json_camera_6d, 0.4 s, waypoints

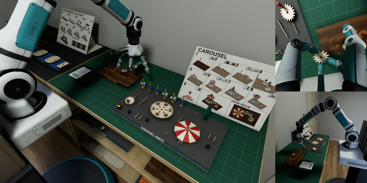R -22 -147 969, -1 76 65, 28 -62 74, 40, tips 0 -29 133, 90 -30 145, 17 22 133, -17 22 133, -94 -30 144. Base. Camera 644, 1 -76 -65
{"arm": {"position": [-0.022, -0.147, 0.969], "rotation": [-0.960, -0.190, 0.207, 0.281, -0.617, 0.735], "gripper": 0.040, "thumb": [0.000, -0.029, 0.133], "index": [0.090, -0.030, 0.145], "middle": [0.017, 0.022, 0.133], "ring": [-0.017, 0.022, 0.133], "little": [-0.094, -0.030, 0.144]}, "base": [0.000, 0.000, 0.000]}

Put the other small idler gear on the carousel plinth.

{"arm": {"position": [-0.048, -0.168, 1.021], "rotation": [-0.665, -0.491, 0.563, 0.747, -0.424, 0.512], "gripper": 0.026, "thumb": [0.000, -0.022, 0.129], "index": [0.089, -0.029, 0.145], "middle": [0.012, 0.015, 0.128], "ring": [-0.012, 0.015, 0.129], "little": [-0.094, -0.030, 0.143]}, "base": [0.000, 0.000, 0.000]}
